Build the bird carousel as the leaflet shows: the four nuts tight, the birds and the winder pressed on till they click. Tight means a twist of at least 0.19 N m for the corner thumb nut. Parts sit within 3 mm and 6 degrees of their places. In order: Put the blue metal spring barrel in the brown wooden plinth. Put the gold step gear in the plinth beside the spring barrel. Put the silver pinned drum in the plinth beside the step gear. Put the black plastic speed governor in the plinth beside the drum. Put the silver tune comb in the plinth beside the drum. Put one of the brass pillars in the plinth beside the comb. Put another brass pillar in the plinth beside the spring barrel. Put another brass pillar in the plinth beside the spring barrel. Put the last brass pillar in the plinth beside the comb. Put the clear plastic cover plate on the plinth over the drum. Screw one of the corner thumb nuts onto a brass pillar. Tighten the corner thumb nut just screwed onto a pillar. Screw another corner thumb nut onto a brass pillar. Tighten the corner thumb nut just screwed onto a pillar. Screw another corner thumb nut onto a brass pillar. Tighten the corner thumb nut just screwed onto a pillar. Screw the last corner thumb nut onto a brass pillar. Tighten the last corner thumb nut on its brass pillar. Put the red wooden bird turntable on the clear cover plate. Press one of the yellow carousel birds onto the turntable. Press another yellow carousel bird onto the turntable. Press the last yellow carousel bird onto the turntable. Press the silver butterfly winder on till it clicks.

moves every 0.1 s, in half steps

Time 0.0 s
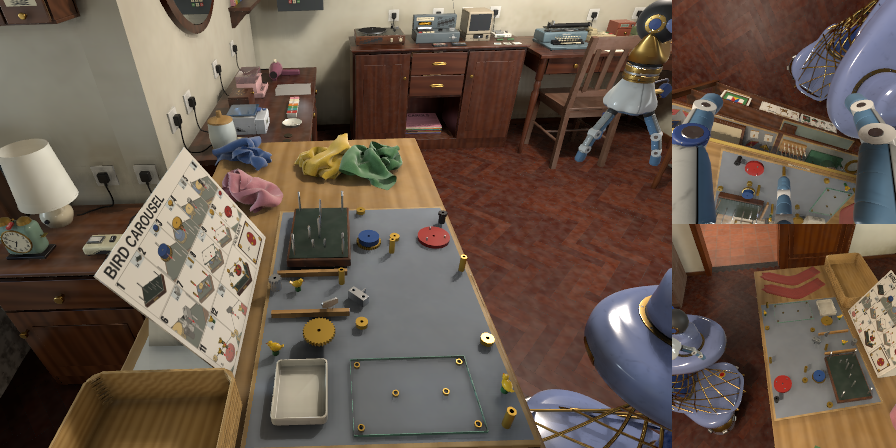C536 R643599444500600500481500402142t500418647i571541647m429541647e693539380

hold
B503498502
B510494505
B519488510
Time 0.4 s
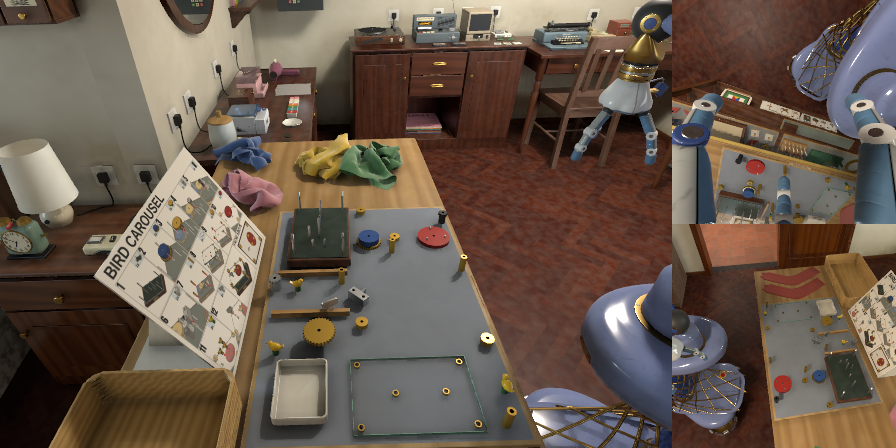C536 R639599446500600500482500402142t500418647i571541647m429541647e691539382

B528482516
B535478520
B541474523
B546472526
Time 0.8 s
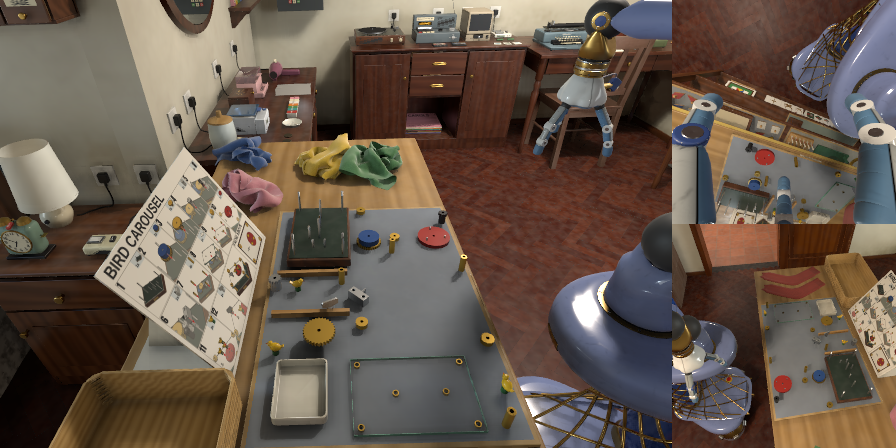C536 R621599456500600500488500401142t500418647i571541647m429541647e678539394

B548470527
B547471526
B546472526
B541474523
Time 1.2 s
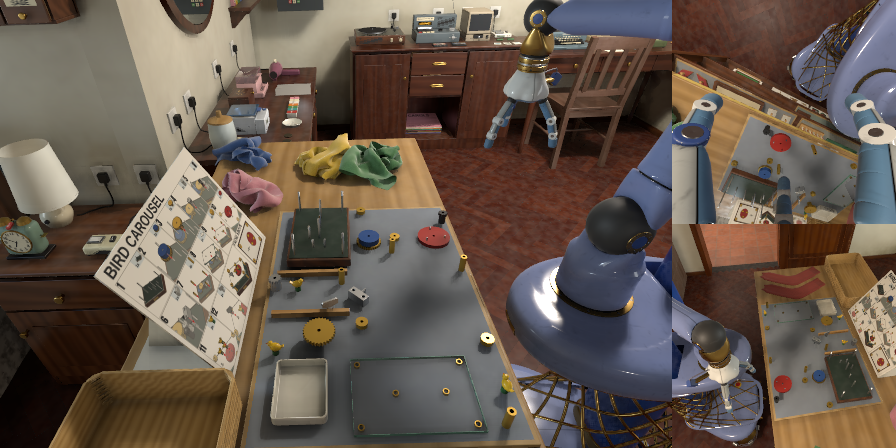C536 R596599467500600500496500400142t500418647i571541647m429541647e658539410

B535478519
B527483515
B518489510
hold
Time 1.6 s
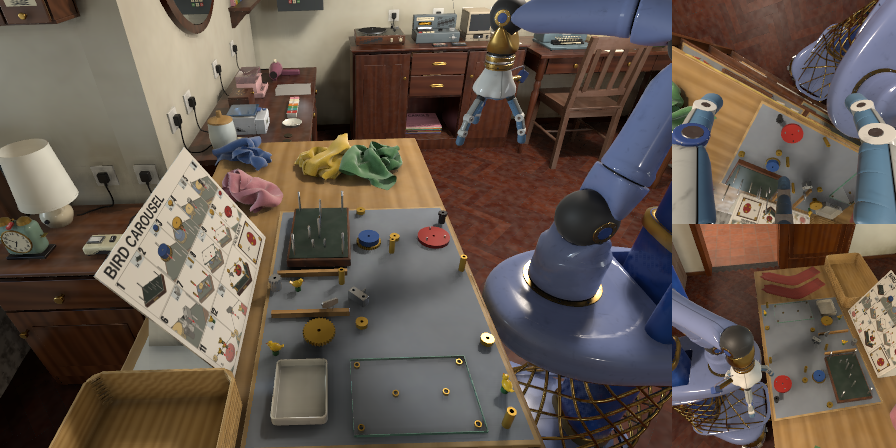C536 R584599472500600500500500400142t500418647i571541647m429541647e646539419

hold
hold
hold
hold
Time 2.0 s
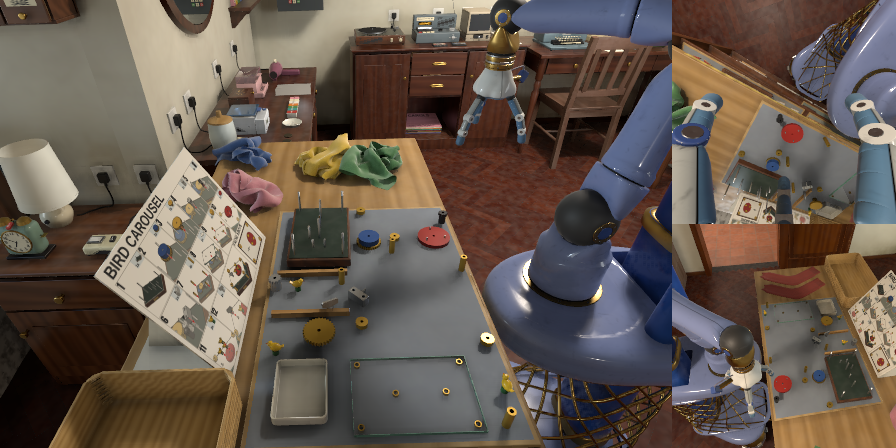C536 R584599472500600500500500400142t500418647i571541647m429541647e645539419

hold
R498498500
R488490498504502499500
R467474493508502501500e473488484
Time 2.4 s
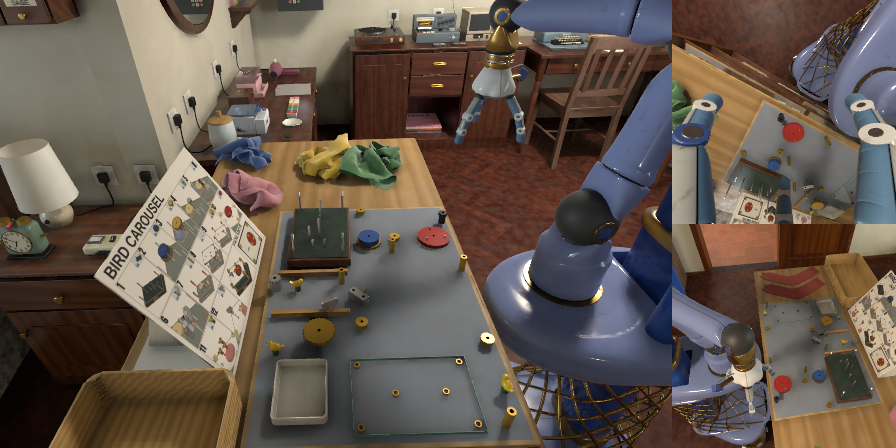C536 R582598472500600502499502400142t500418647i571541647m429541647e645539419

R439458483512504500500e449480472
R409452474516504499500e426478469
R383458464516502499500e410480470
R363472451512500500500e395484476
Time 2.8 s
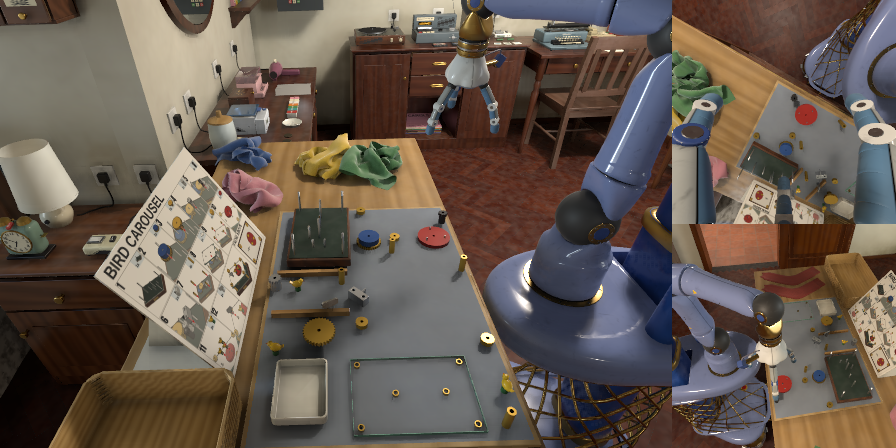C536 R561588466501599513497513401142t500418647i571541647m429541647e630535412

R349494441e386492486
R346516434498498500500
R355534430492496501500
R372542431486496502500e407514517
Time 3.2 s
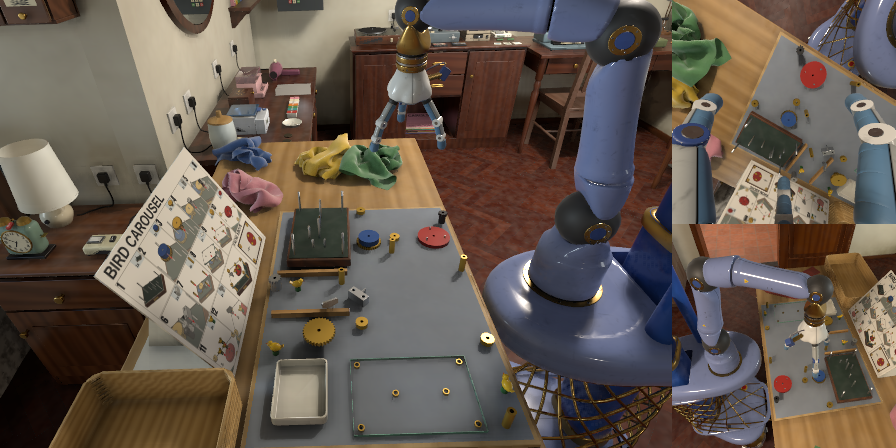C536 R529593451502599511499511401142t500418647i571541647m429541647e605534411

R397542440485498505500e427516526
R424536455483498505500e447514525
R450524467486498504500e466510518
R475512484492500503500
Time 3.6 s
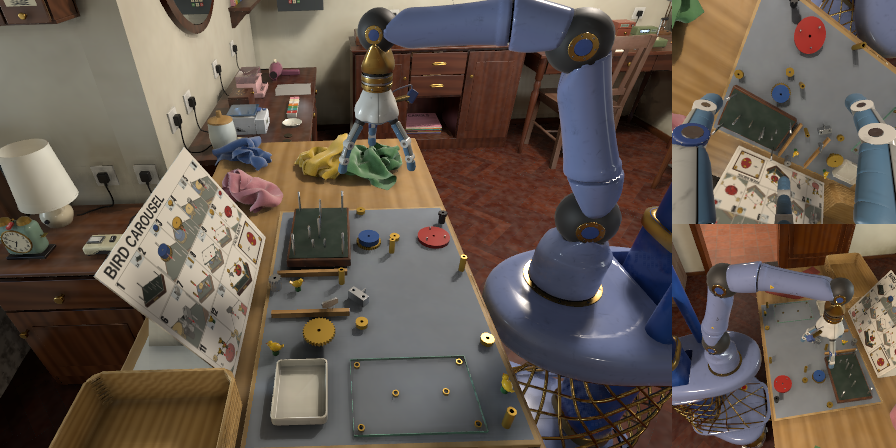C536 R514599442501600501500501400142t500418647i571541647m429541647e592538416

R493504493
hold
hold
hold
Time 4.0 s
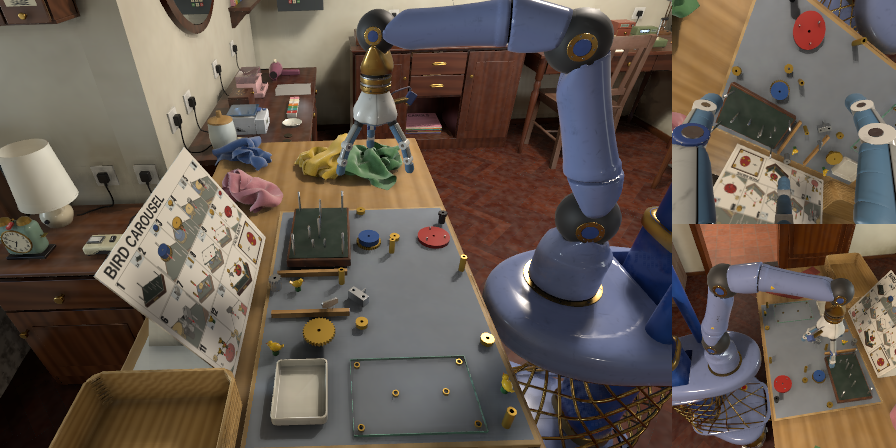C536 R514600442500600500500500400142t500418647i571541647m429541647e591538417

R500508500500494500500t500505500i496498500m504498500
R500520500500488500500t500508500i493496500m507496500
R500534500500486500500t500512500i490494500m510494500
R500544500500486500500t500505501i493496502m507496502
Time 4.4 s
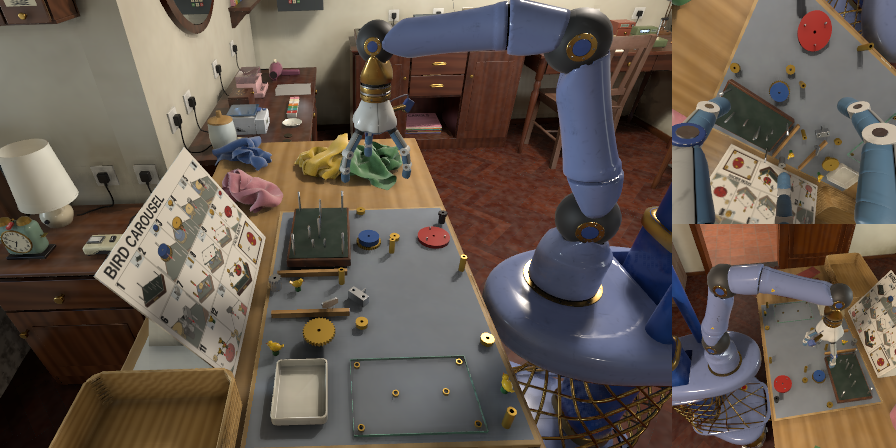C536 R514605442500600500508500400127t500428647i562536647m438536647e591538417

R500556500500484500500t500498500i500500499m500500499
R500562500500484500500t500501499i498499499m502499499
R500570500500484502500t500508499i493496499m507496499
R498576502500484502500t500511500i491495500m509495500
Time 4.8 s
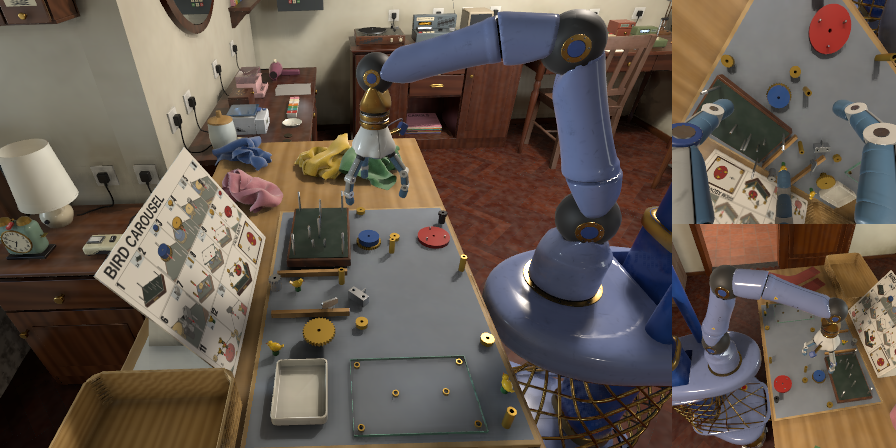C536 R514620442500600500520500402117t500432647i557533647m443533647e590538418

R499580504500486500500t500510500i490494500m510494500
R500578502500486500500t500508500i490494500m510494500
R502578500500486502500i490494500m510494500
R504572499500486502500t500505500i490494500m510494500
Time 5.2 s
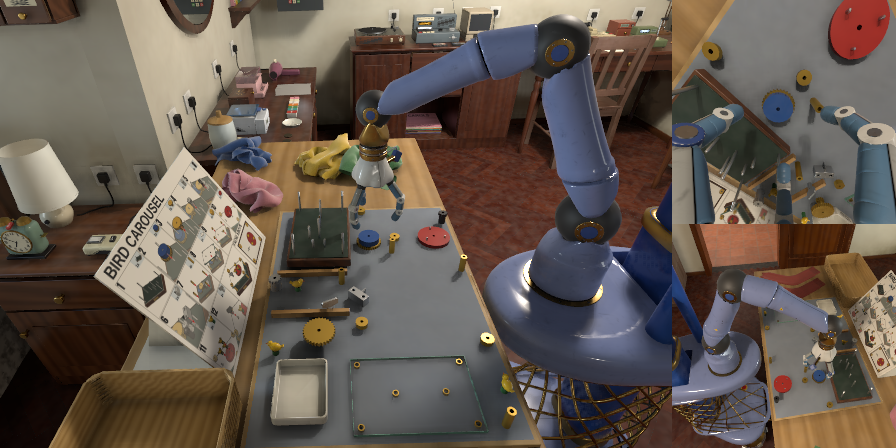C536 R514637442500600500531500405093t500442647i546526647m454526647e585541420

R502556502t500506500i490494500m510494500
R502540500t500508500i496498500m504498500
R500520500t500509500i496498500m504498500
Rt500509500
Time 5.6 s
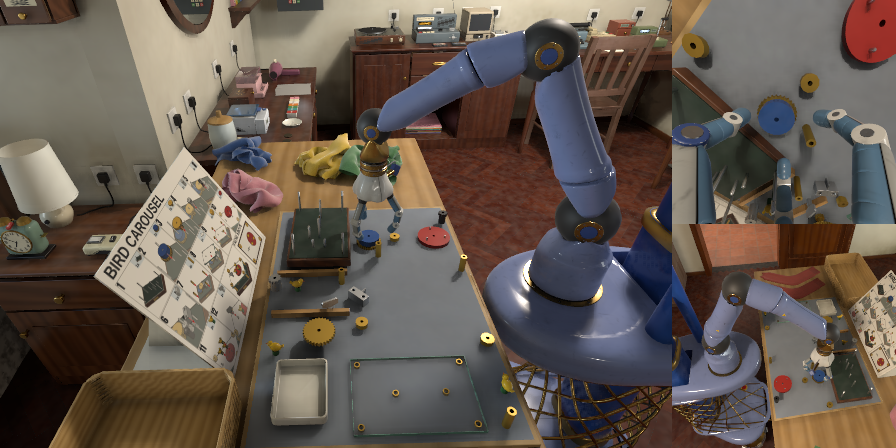C536 R514644442500600500533500406076t500451647i539522647m461522647e582542421

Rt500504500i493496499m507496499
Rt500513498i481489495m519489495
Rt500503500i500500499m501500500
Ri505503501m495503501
